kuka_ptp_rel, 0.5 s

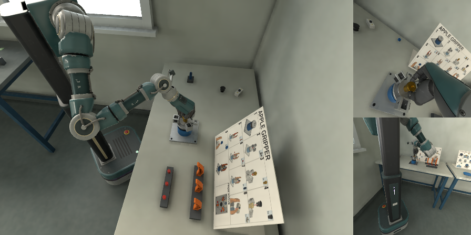R joints -29 38 26 123 18 -77 50, 353 -446 933, 1 1 -100, 70 -72 0, 12, tips 8 28 123, 15 64 125, 6 45 63, -10 43 56, -22 42 51. Torso joints 813. Base. Camera 26 -913 1653, 31 52 -79, 86 -52 -1

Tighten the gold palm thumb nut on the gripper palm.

PTP_REL {A1 -0.30, A2 -0.37, A3 0.20, A4 -0.01, A5 -0.05, A6 0.83, A7 -0.07}
GRIP(13.6)
SET_thumb({thumb_x -18.9, thumb_y -33.8, thumb_z 13.2})
SET_index({index_x -5.9, index_y 30.4, index_z 12.8})
